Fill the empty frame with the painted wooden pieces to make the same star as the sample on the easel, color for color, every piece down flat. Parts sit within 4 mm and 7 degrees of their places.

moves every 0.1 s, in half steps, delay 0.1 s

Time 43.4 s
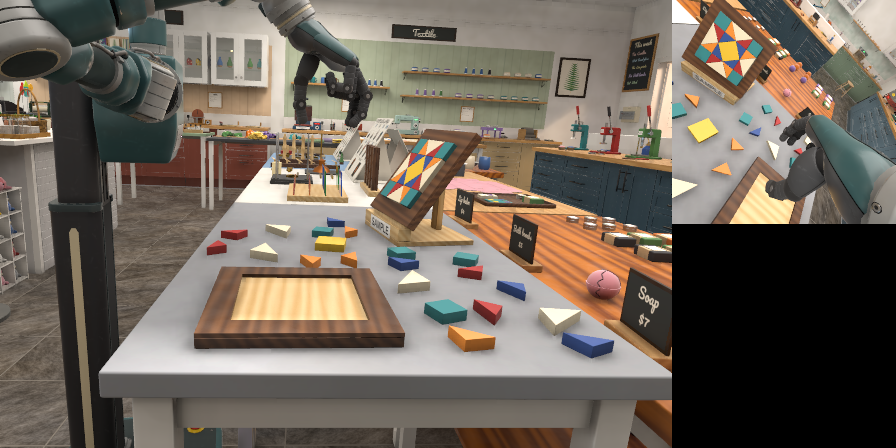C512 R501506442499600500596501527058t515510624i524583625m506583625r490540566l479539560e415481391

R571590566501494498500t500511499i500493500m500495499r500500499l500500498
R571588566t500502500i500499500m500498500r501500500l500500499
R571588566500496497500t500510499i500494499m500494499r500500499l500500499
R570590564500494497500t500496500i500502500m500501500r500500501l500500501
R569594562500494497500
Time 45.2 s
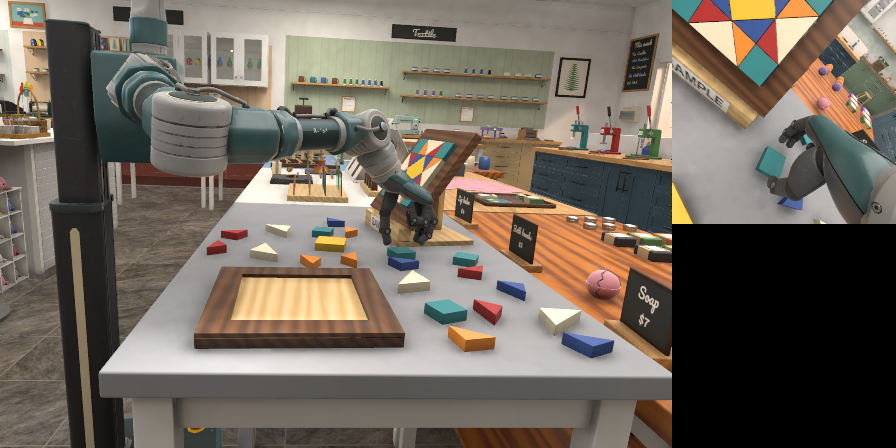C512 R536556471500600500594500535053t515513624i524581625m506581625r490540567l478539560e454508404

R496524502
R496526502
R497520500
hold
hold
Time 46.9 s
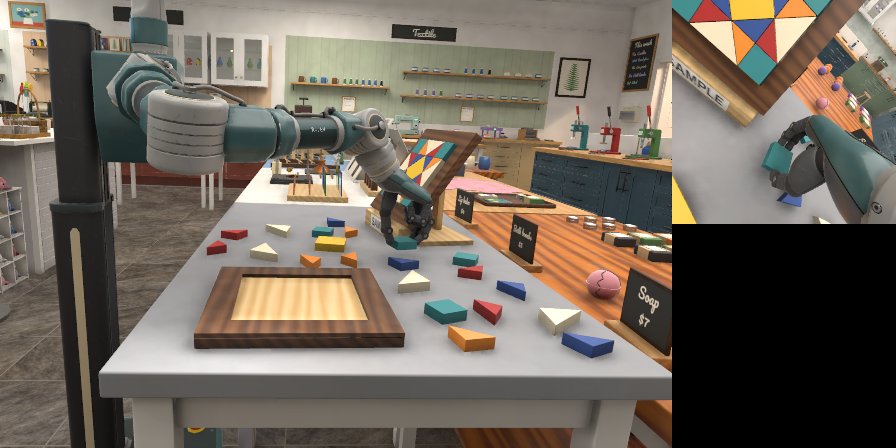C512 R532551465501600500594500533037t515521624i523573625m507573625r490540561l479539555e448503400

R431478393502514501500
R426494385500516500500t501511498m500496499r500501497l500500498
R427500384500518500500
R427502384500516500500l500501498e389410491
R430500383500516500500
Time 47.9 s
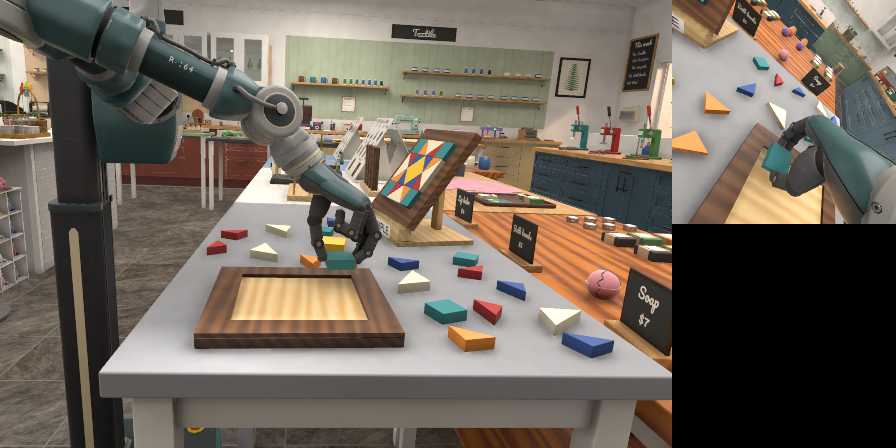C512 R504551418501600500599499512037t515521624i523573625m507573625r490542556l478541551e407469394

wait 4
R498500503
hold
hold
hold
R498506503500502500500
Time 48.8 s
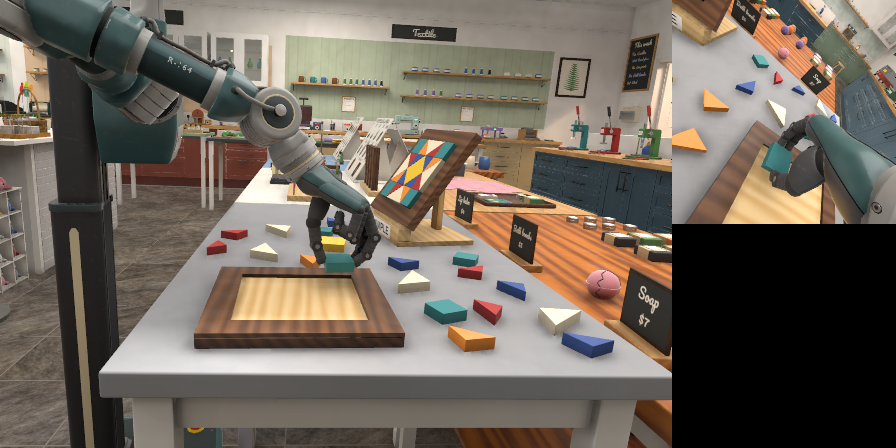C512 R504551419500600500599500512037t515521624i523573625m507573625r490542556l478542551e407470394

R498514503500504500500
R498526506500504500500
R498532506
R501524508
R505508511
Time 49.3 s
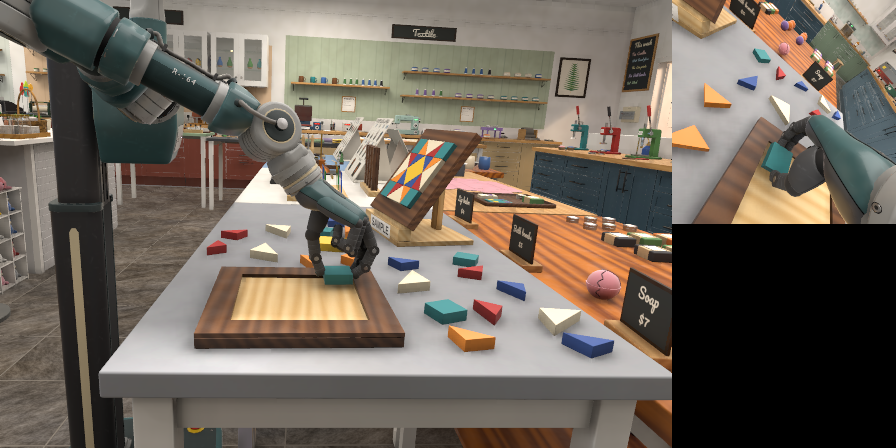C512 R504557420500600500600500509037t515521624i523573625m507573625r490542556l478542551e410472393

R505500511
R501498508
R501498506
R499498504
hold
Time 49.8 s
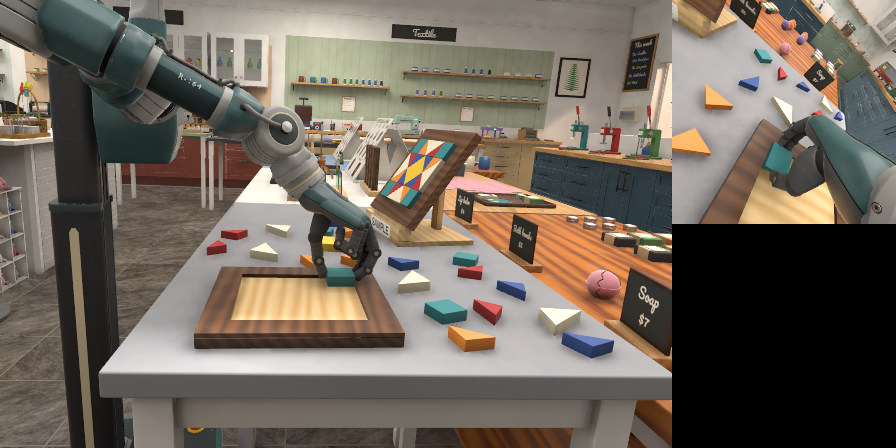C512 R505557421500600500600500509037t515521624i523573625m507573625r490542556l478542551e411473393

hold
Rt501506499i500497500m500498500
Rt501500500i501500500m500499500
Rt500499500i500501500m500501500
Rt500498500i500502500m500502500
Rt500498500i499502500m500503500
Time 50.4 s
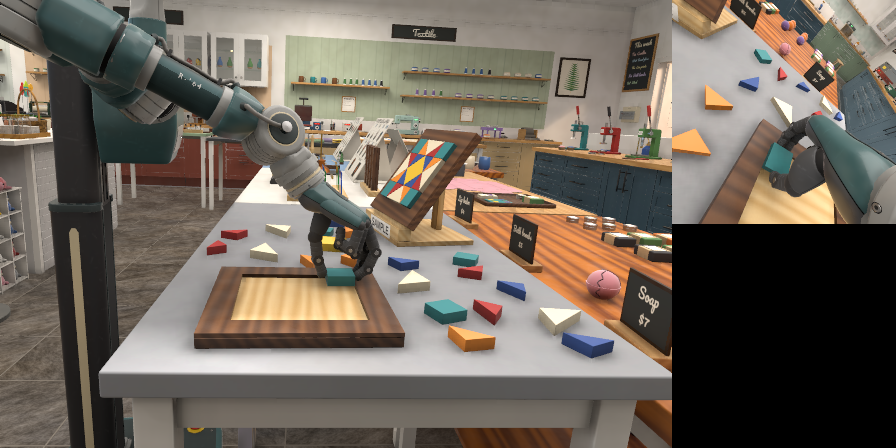C512 R505557421500600500600500509040t515519625i524574625m507574625r490542556l478542551e411473393

R499500502t500498500i500503500m500503500
Rt500494500i500506500m500506500r500500503l500499503
Rr500499504
Rr500497504l501498506
Rr500499505
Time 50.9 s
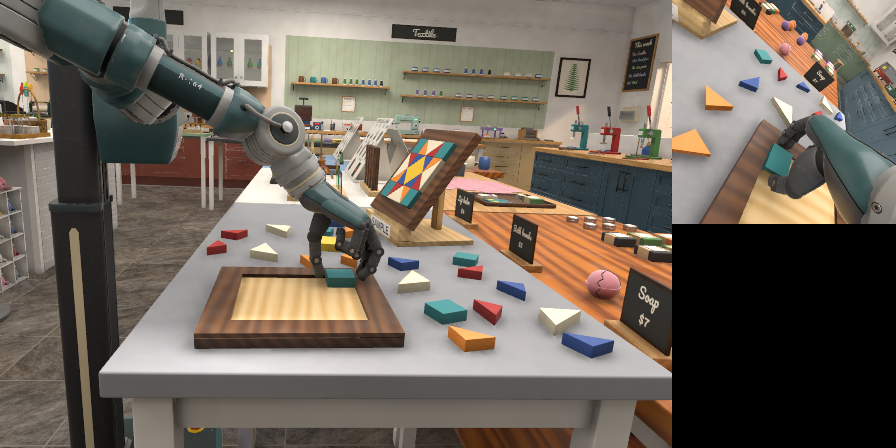C512 R505557421500600500600500509052t514513625i523580626m507581625r490542559l478541554e411473393

Rl500500503
Rr500500504l500500502
R501486506500498500500r500500502l500500502
R506464512500494500500r500500502
R531456529500484500500r500500502
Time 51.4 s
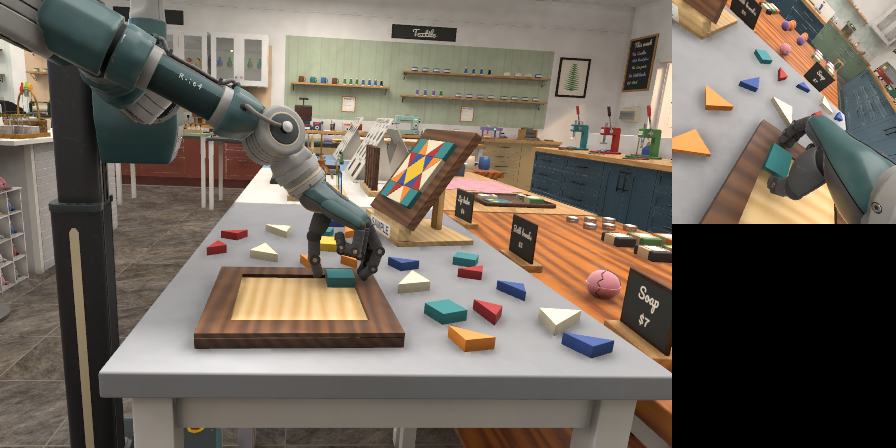C512 R506555421500600500599500510053t514512625i523580625m507581625r490540565l478539559e411472393

R564466552500468500500
R591482573500456500500
R602494581500450500500
R603498584500446500500
R599500581501446498500
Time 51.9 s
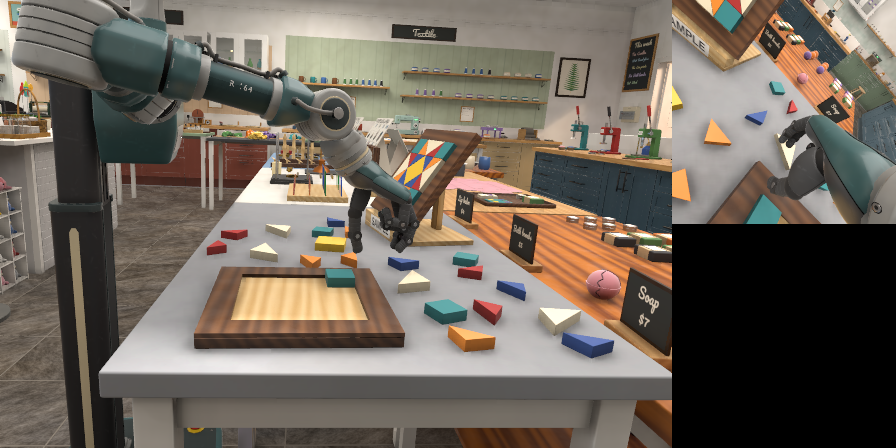C512 R526549436500600500590500543053t514512625i523580625m507581625r490540566l478539559e433491394

R600500580500446497500e628588555
R605502580500448497500
R609500581500446497500
R607506582500446500500
R590514570498454499500
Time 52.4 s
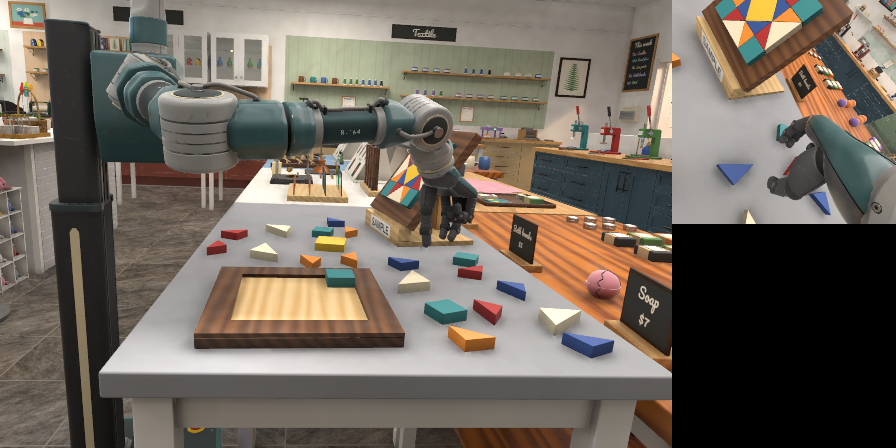C512 R557550458500600501556499583053t514512625i523580625m507581625r490540566l478539559e468510415

R561532552498468499500
R531534526500482497500
R510518510
R499504502
hold
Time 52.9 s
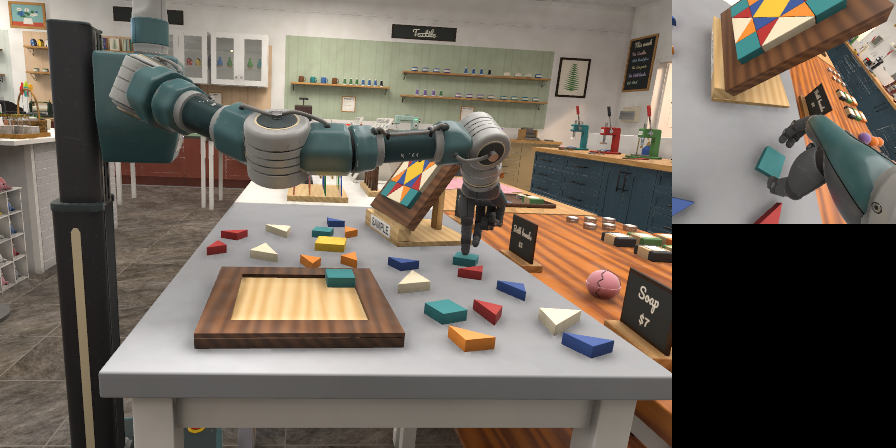C512 R566556466500600501541499591053t514512625i523580625m507581625r490540566l478539559e479513428

hold
hold
hold
R498496499
hold
hold
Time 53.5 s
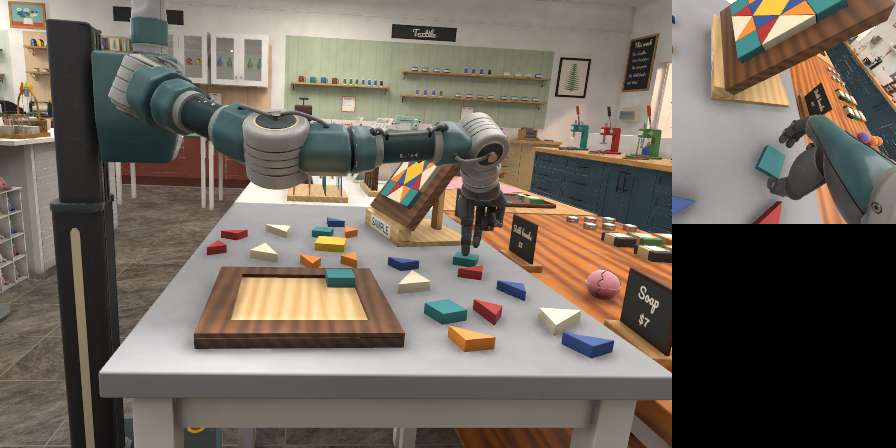C512 R566556465500600501542499591053t514512625i523580625m507581625r490540566l478539559e479513428

R496498502
hold
R496500502
R494512501
R494524501
R496526502
R496518502
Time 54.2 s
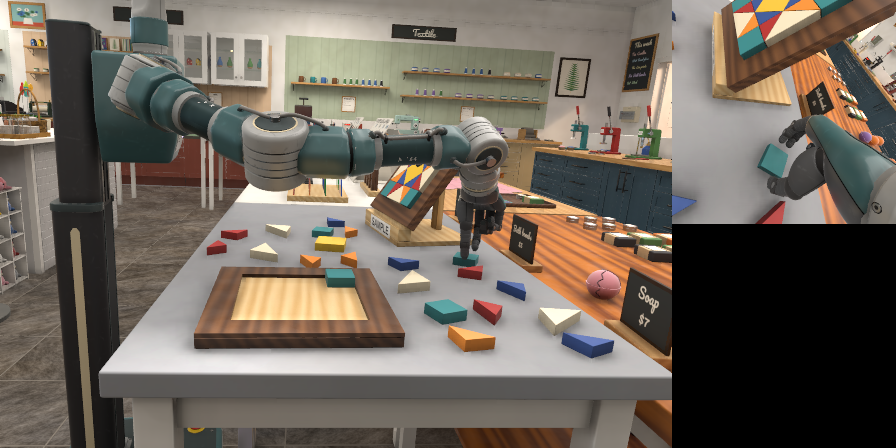C512 R566559465500600501542499591053t514512625i523580625m507581625r490540566l478539559e478514428

R496508502
hold
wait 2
Rt501503500i500497500m500497500
Rt501508500i500492500m500491500
Rt500512500i500488500m500488500
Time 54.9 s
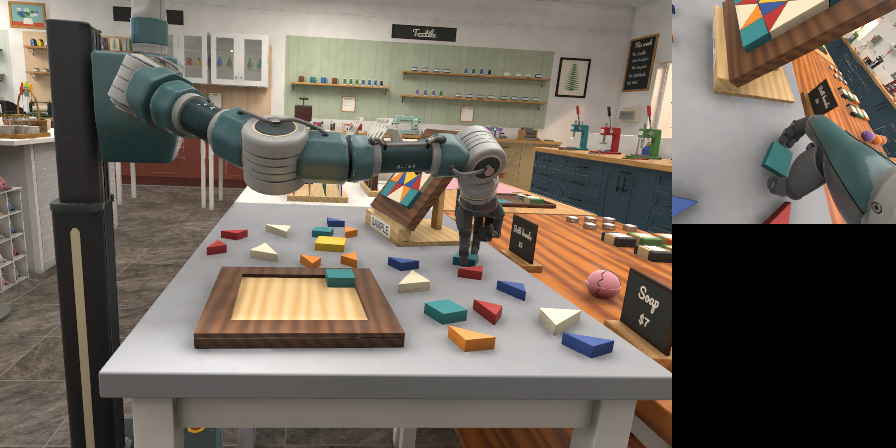C512 R566561465500600501542499591048t515515625i523577626m507578626r490540566l478539559e478515428

Rt500511500i500493500m500489500
Rt500503499i500499499m500499499r500500499
Rt501508498i500498499m499498498r500500497l501500498
R496496502t501511498i499496499m499497498
R496474502r500500497l501500497
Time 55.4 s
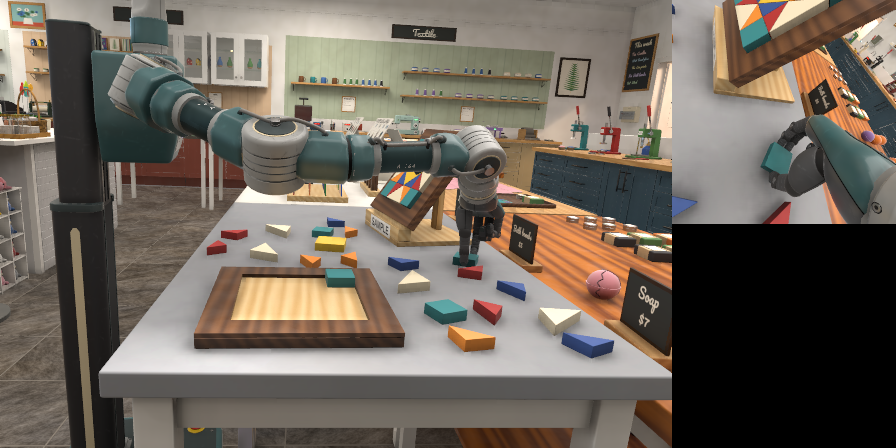C512 R566561465500600501542499591038t515520624i524573625m506573625r490540565l479540558e478515428

R494450498498504499500t501511498i499493499m500494499r500500497
R478442480498522499500m500493499r500500497l500500498e475476456
R455454459499542502500t500511498r500500497l500500498e442478423
R437472439500560500500r500500497l500501498e418476404
R430486432500570500500
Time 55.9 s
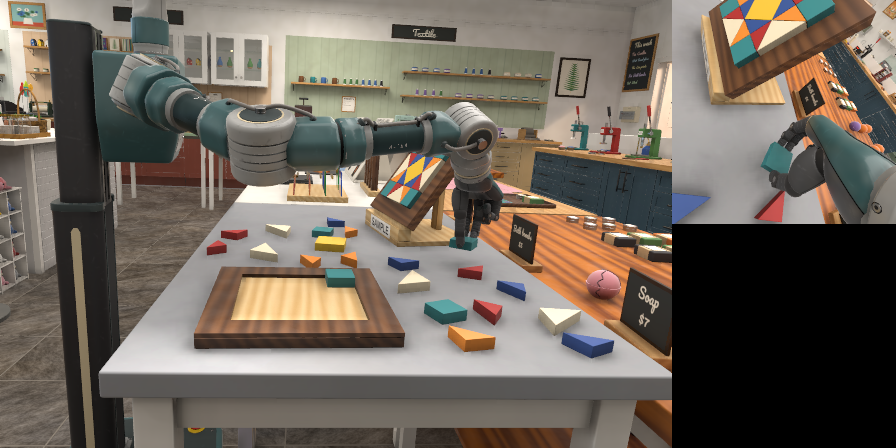C512 R560550460500600500559500580037t515520624i523572625m506572626r490540560l479540555e467509414

R428492428502576501500i500494499r500501497l500501498
R428492432502574501500
R442496447502560501500
R460498463500542500500r500501499l500501498
R481500482500522500500
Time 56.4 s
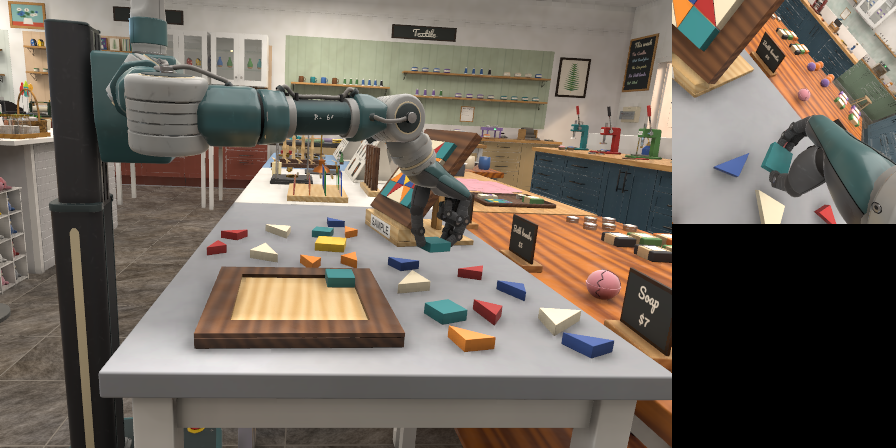C512 R543549443500600500594500533037t515520624i524572625m506572626r490541557l478541552e445500398

hold
Rr499501499
hold
B499499499
B494494495
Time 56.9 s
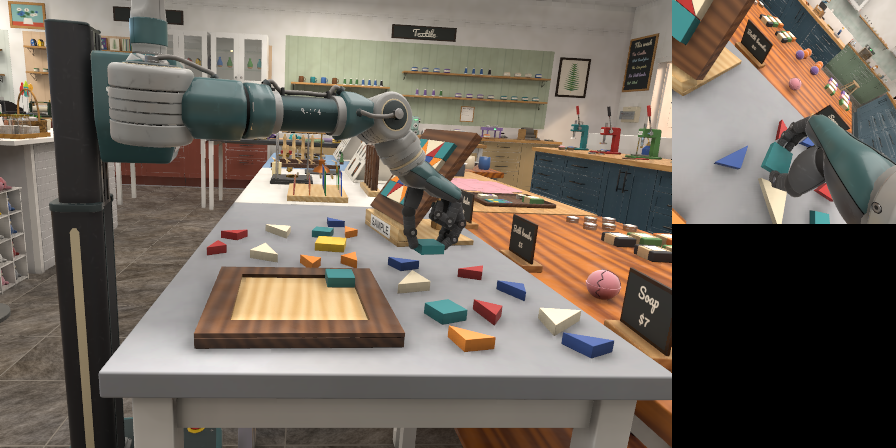C512 R542549442500600500596500527037t515520624i524572625m506572626r490542556l478542551e444499398

B484485487
B473474477
B464465470
B459461466
B459461466
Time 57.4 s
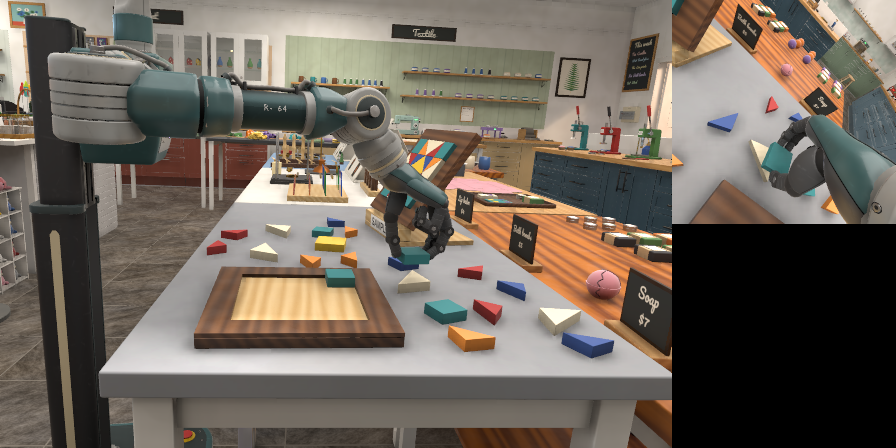C512 R527549417500600500598500520037t515520624i524572625m506572626r490542556l478542551e423499377

B463465470
B472473477
B483484486
hold
hold
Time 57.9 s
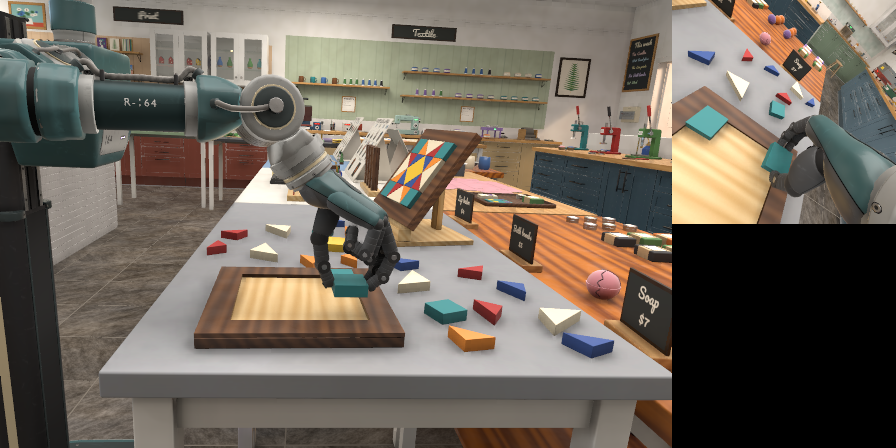C512 R506549388501600500599499512037t515520624i524572625m506572626r490542556l478542551e404499360

hold
hold
R495498494500502500500
hold
R496498502
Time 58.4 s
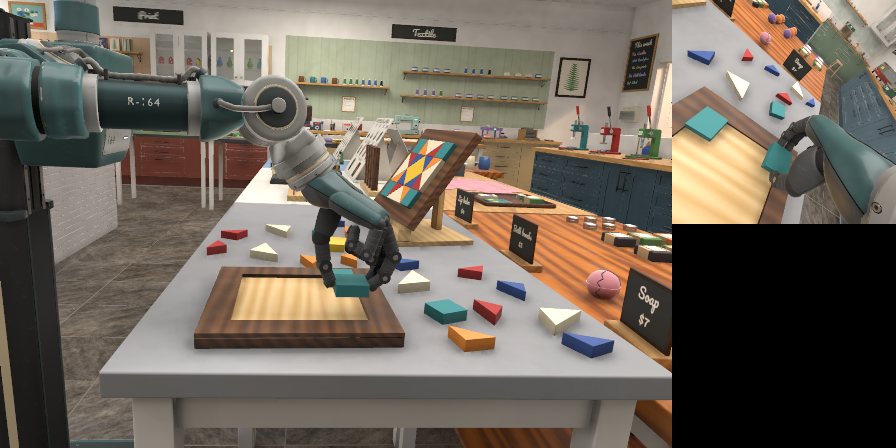C512 R508549389500600500599500511037t515520624i524572625m506572626r490542556l478542551e405499361

hold
hold
hold
R498514503
R498530506
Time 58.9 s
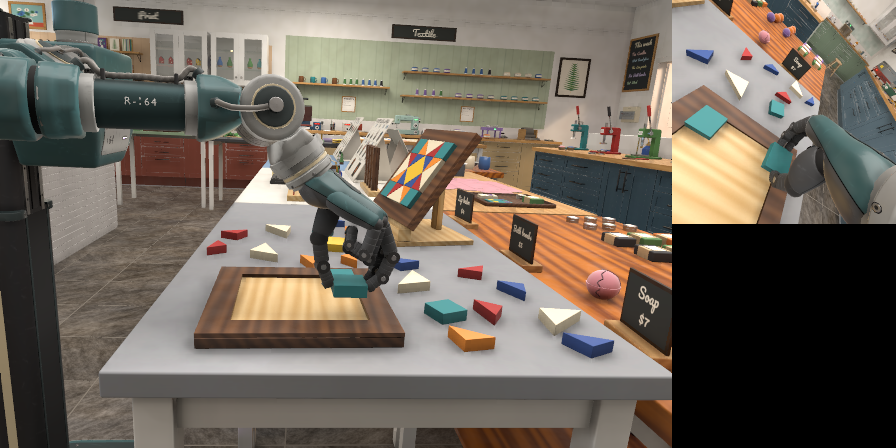C512 R507550389500600500599500511037t515520624i524572625m506572626r490542556l478542551e405499361

R498538506500502500500
R500536503
R503522500
R504508498
R504498498
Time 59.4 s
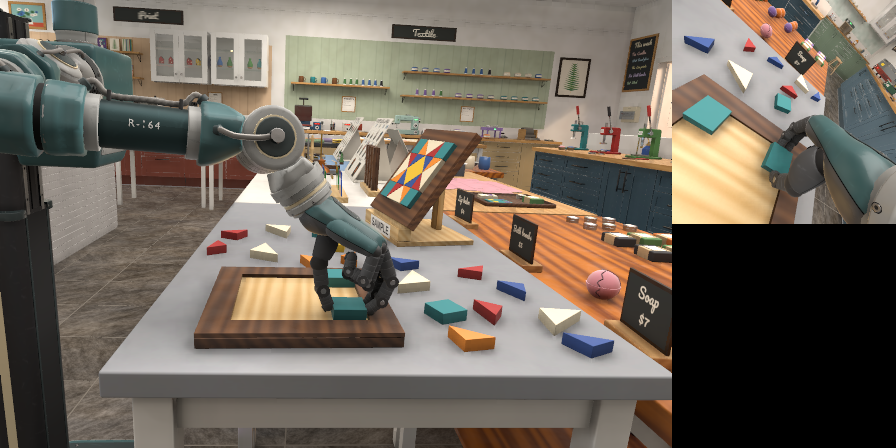C512 R508557389500600500599500510037t515520624i524572625m506572626r490542556l478542551e406501361

R504498498
hold
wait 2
Rt500506499i499497500m500497499
Rt499500500i499500500m500499500
Rt500499500i500501500m500501500
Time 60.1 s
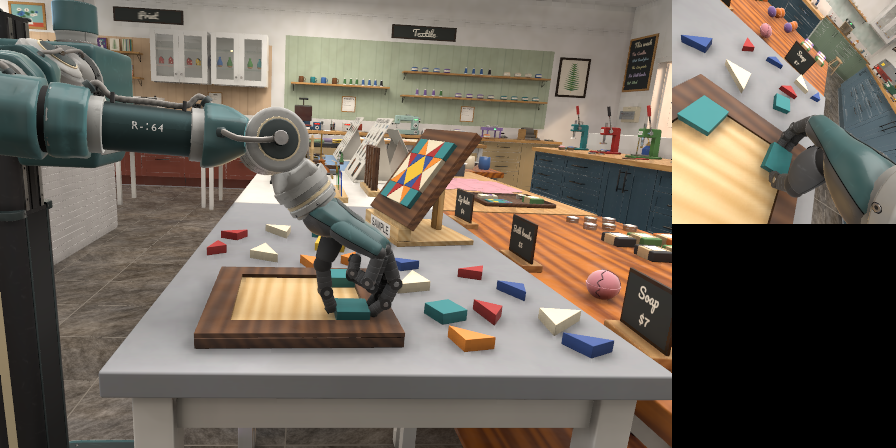C512 R509557389500600500599500511038t515519624i523572626m506572626r490542556l478542551e406502361

Rt500499500i500502500m500502500
Rt500499500i501503500m500503500
Rt500498500i500503500m500503500
Rt500493500i500507500m500508500r500500503l500499503
Rt500495500r500499503
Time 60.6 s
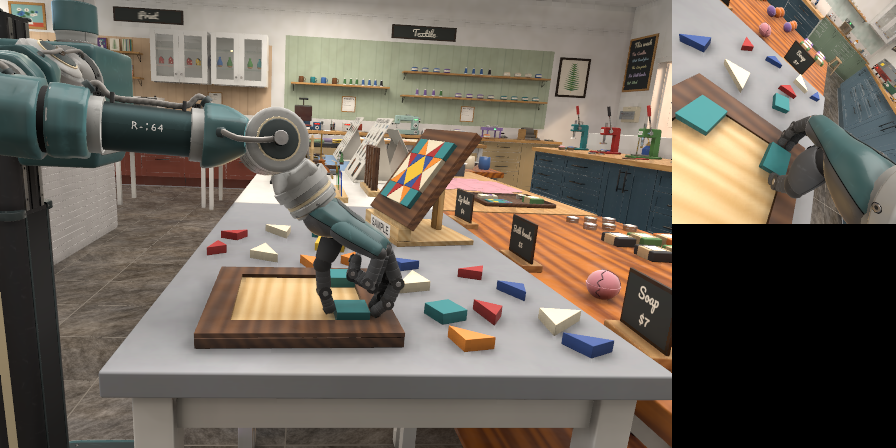C512 R509557388500600500599500510046t515515625i524576625m507576626r490542556l478542551e406502361

Rt500497500m500505500r500498507l501498506
Rr500499505l500499504
R502486504500498500500r500500504l500500503
R510464507500496500500r500500502l500500502
R536454518500488500500r500500502
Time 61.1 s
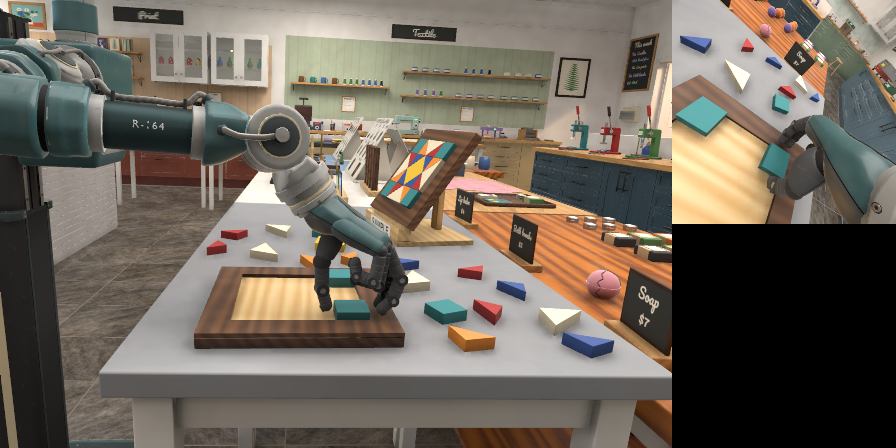C512 R510554389500600500599500512053t515512625i523581625m507581626r490541564l478540557e407502362

R576464534500476500500r500500502
R610484545500466500500r500500502l501500501
R622498549500462500500
R606512544498466499500
R574530534500476497500l500499501
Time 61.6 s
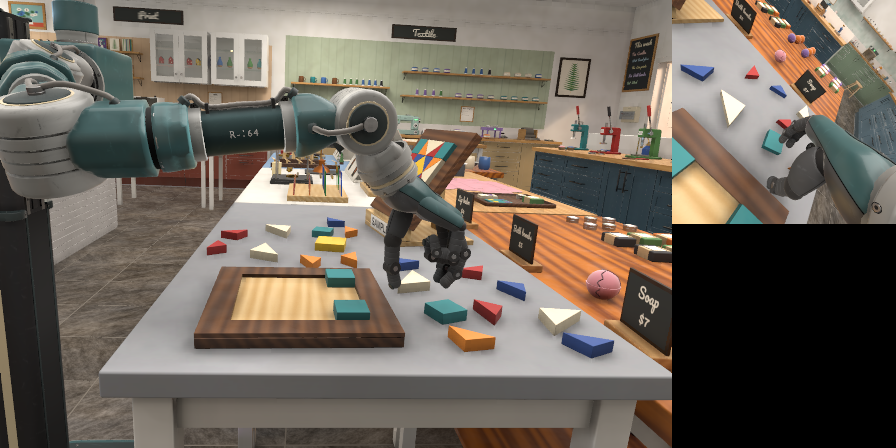C512 R536551398499600500592501538053t515512625i523581625m507581626r490540566l479540559e434511377

R537534521500486497500
R511520508
hold
hold
hold
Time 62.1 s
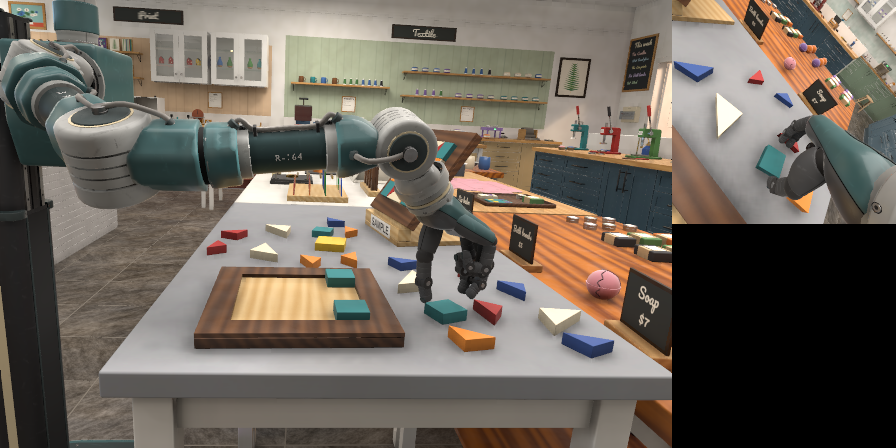C512 R541556401500600500590500544053t515512625i523581625m507581626r490540566l478539560e439513382

R499514502e505500503
R500526500
R499528502
R498520503
hold
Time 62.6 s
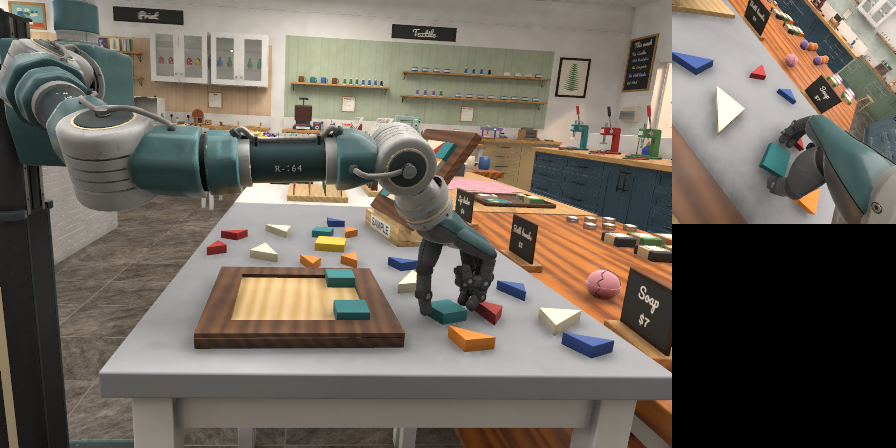C512 R542561401500600500590500544053t515512625i523581625m507581626r490540566l478539560e439514382

hold
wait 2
Rt500503500i500497500m500497500
Rt500508500i500492500m500491500
Rt500512500i500488500m500487500
Rt500511500i500490500m500492500
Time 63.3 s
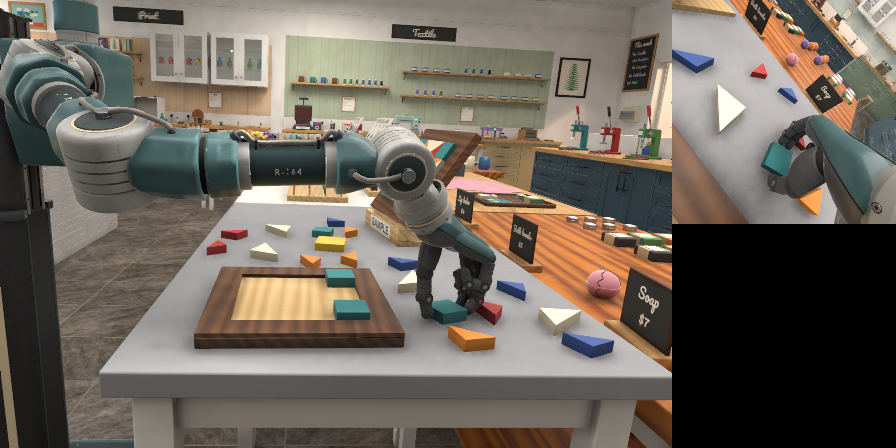C512 R542561401500600500590500544039t515519625i524573626m507573626r490540566l478539560e439514382

Rt500503499i500499499m500499499r500500499
Rt500508498i500498499m500498498r500500497l501501498
R497496500t501511498i499497499m499496498
R496474502500498500500i499495499r500500497l501501497
R490450500500494500500t501511498i499493499m500493498r500500497
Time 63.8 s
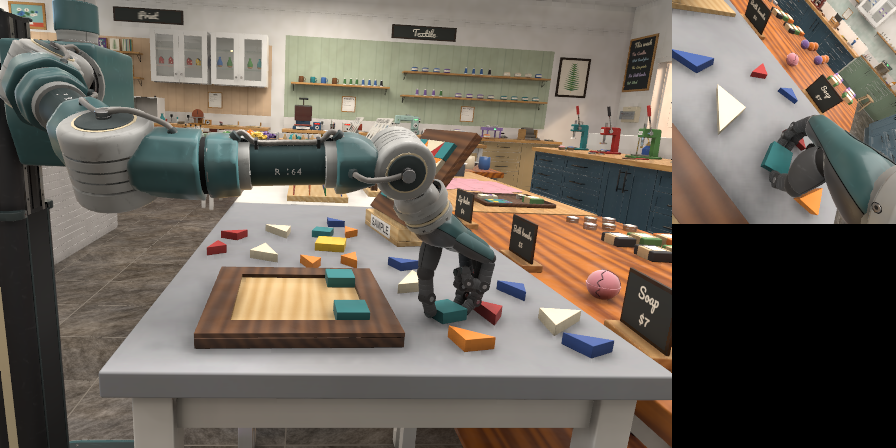C512 R542560401500600500590500544037t515521624i523573625m506573625r490540563l479540557e439514382

R463442494500480500500l500500498
R431450486500464500500r500500497l500500498
R401468477500448500500l500500498
R385484473500438500500
R377496470499432502500t501512498m499494499r500501497l500501498e434484454
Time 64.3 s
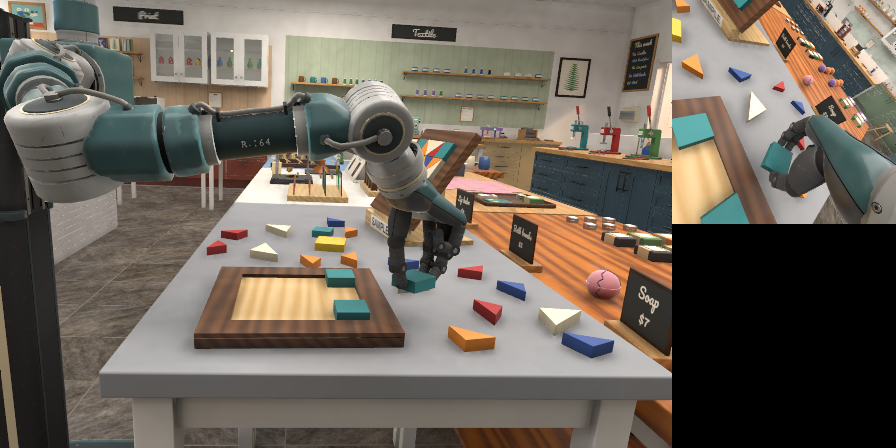C512 R523550396501600500569500572037t515520624i523572625m507572625r490540560l479540554e427511372

R376500472499430502500
R373500475502430501500
R372498477502432501500r500501498l500501498
R375496474500432503500
R382498474500436503500
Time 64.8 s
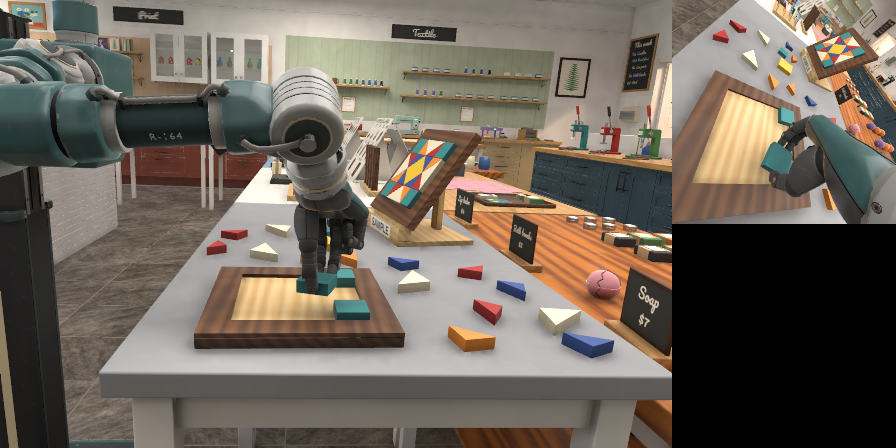C512 R491549390501600499515500599037t515520624i523572625m506572625r490542556l478542551e410504363

R410504479500450503500
R441510486500468503500
R472510495500484503500
hold
hold
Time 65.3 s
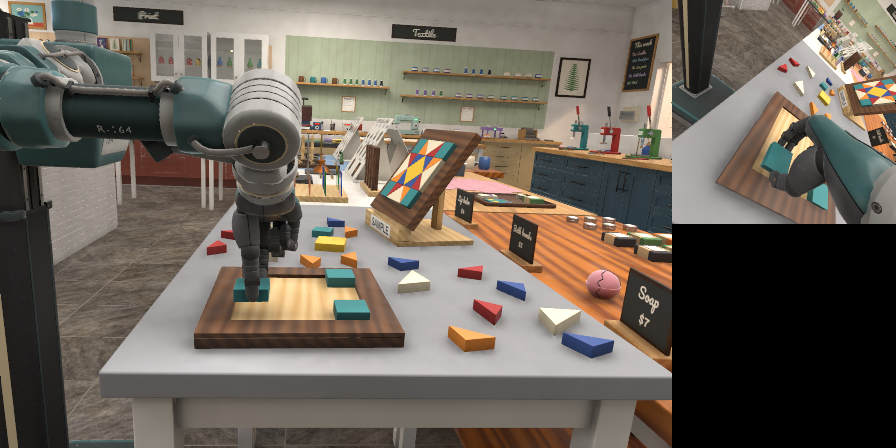C512 R478551386500600500489500599037t515520624i523572625m506572625r490542556l478542551e404501361

R497498500
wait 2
R496508502500498500500
R495518504
R498528503
R497532500
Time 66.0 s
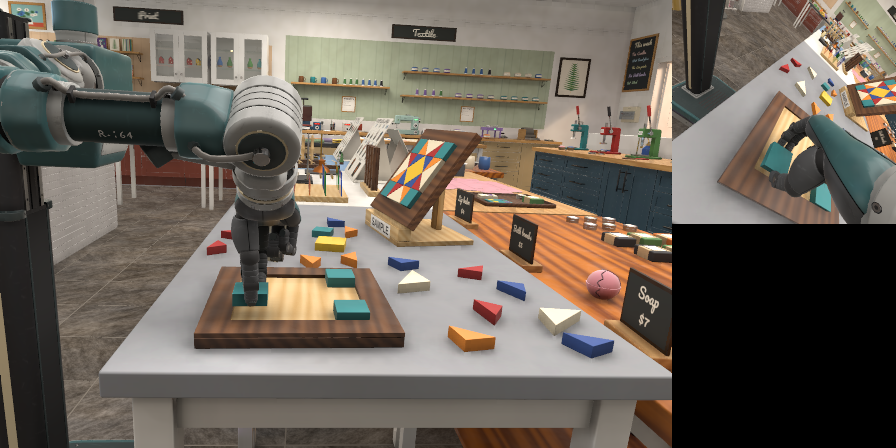C512 R478554386500600500488500599037t515520624i523572625m506572625r490542556l478542551e404502361

R494524498
R492508497
R493500495
R493500495
hold
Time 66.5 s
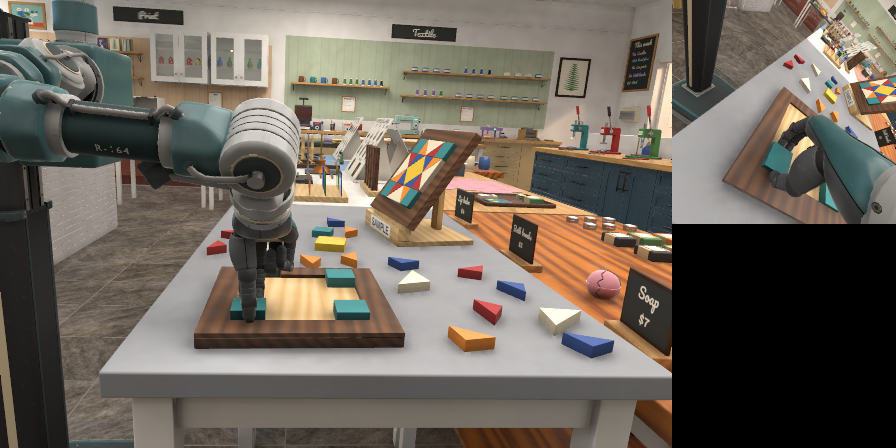C512 R477557386500600500488500599037t515521624i523572625m506572625r490542556l478542551e404502361

hold
Rt500506499i500497499m500497499r500501500
Rt501500500i500499500m500499500r500500499
Rt500499500i500501500m500501500r500499500
Rt500498500i500501500m500501500r500499500
Rt500497500i500502500m500502500
Rt500496500i500502500m500502500r500501500
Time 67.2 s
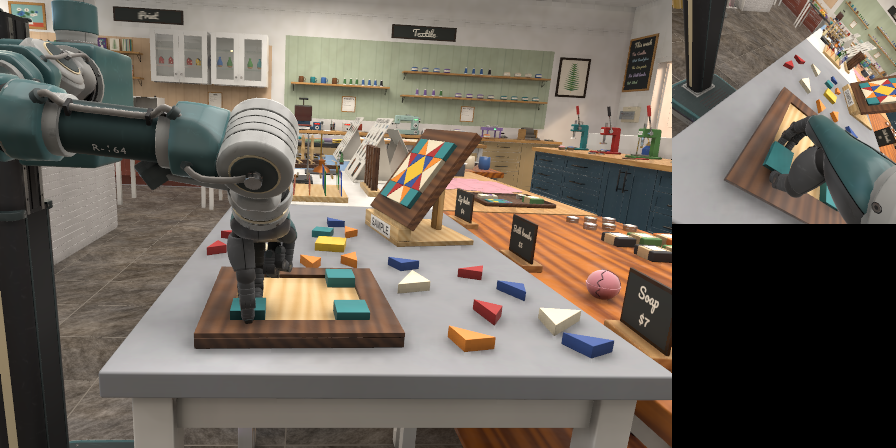C512 R477557385500600500488500599041t514520624i523576626m506575626r490541556l478542551e403502361

Rt501491500i500507500m500507499r500499502l500499503
Rt501491500r500499506
R499500502t501491500i500504500m500504500r500499505l501498506
Rl500499503
R498488506i500499500r500501504l500500503
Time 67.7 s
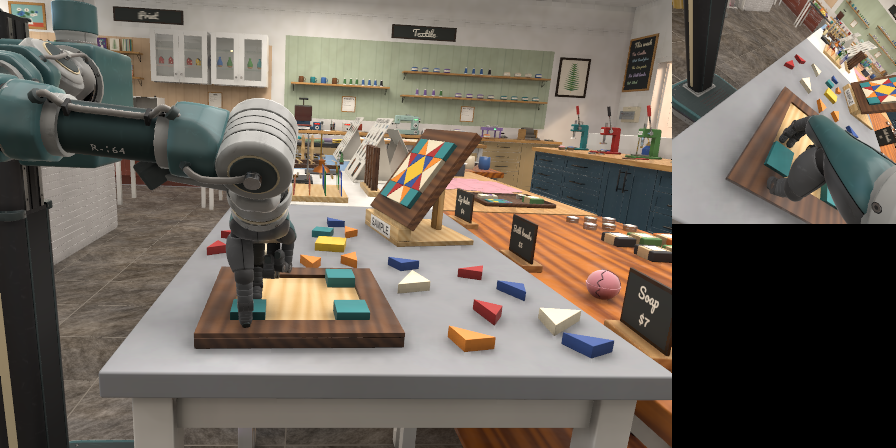C512 R477557385500600500488500599056t515510624i523582626m506582625r490540561l478540556e403502361

R499466512500498500500l500500502
R504454537500490500500t500502501
R512460574500478500500t500503501r500500502
R517476605500470500500t500504500l501500501e556530522
R519488620500464500500r500499501
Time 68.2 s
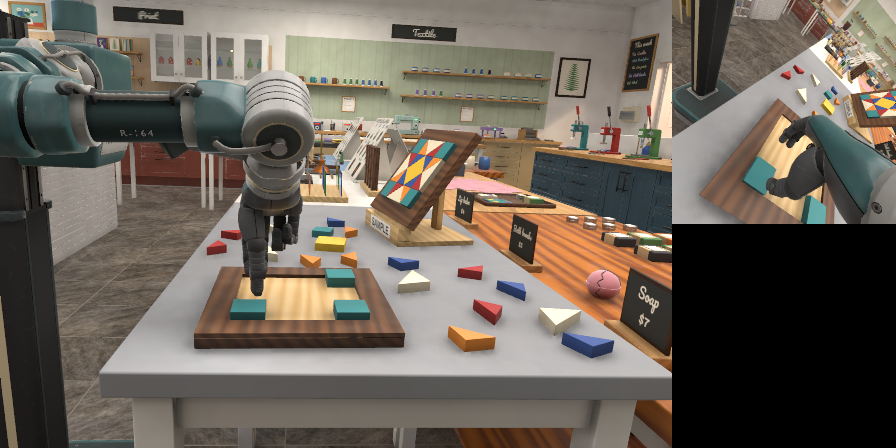C512 R479550398500600500475500597055t515511625i523581626m506582626r490541565l478540558e410505363

R515496625500462500500
R515500630500462500500l500499501
R515502630501464498500
R516500628501464498500
R514500627500462500500e585524574
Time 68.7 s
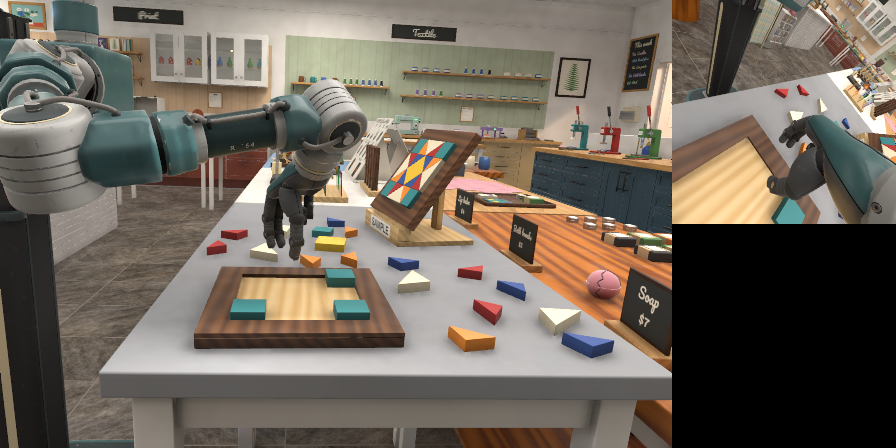C512 R485549434500600500441500581053t515513624i523581626m506582626r490540566l479539560e431515376

R515498625500462500500
R515500625500464500500e580510588
R517500626500464500500e578492591
R516498628501462498500e578476598
R516498628501462498500e571472605
